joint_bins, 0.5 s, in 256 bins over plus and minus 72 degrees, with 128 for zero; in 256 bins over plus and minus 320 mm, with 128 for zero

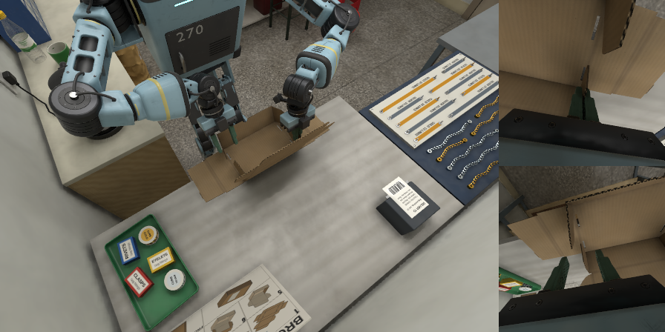R joints 105 33 -109 127 49 -79 100, 423 -112 107, 43 1 -90, -3 100 0, 50. L joints 83 31 -82 100 57 -85 70, 497 130 56, 19 1 -98, -3 100 0, 2. Torso joints 468. Base. Camera 863 -266 816, -41 22 -88, 51 86 -3

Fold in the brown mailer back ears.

128 128 128 128 129 128 127 116 120 134 120 149 89 132 149 0 128 128 128 128
